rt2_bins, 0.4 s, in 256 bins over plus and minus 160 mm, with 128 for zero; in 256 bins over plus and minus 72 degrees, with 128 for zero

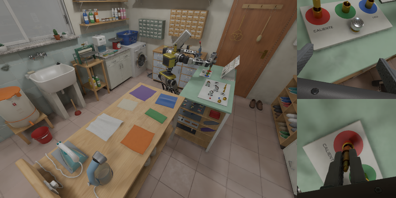R 593 -310 949, 16 4 -99, 22 -97 0, 12. L 519 -142 952, -11 -77 -63, -99 14 0, 110. Base. Camera -1332 -1322 1797, 44 64 -63, 83 -56 1

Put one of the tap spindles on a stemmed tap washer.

0 129 127 123 128 128 128 235 128 128 128 128 128 128 0 128 128 128
